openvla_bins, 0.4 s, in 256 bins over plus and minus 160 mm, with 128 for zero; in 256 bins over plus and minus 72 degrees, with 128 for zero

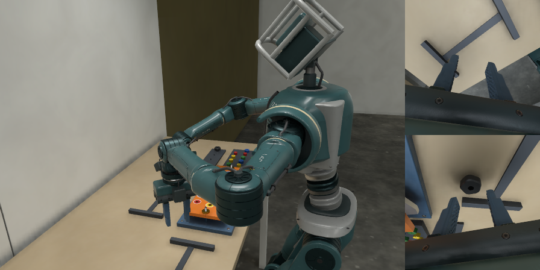R -73 174 1455, 5 72 69, -99 11 -5, 44. L -70 234 935, 4 94 33, 93 -15 33, 44. Base. Camera 699, -4 -94 -34

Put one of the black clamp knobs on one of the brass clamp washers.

127 127 128 106 112 120 102 128 128 128 128 128 128 101 128 128 128
